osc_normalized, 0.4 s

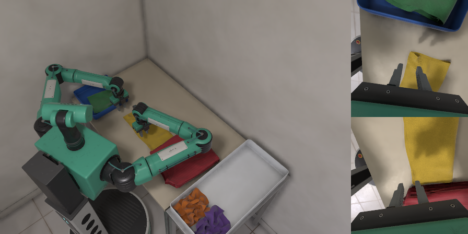R 421 -77 139, 0 0 -100, 95 -30 0, 28. L 516 173 119, 0 0 -100, 96 -27 0, 33. Base. Camera -299 -758 1543, 52 33 -79, 54 -84 0

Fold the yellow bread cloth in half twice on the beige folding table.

[0.001, 0.000, 0.003, 0.000, 0.000, 0.000, 0.40, -0.001, 0.000, 0.006, -0.004, 0.002, -0.001, 0.45, 0.000, 0.000, 0.000]
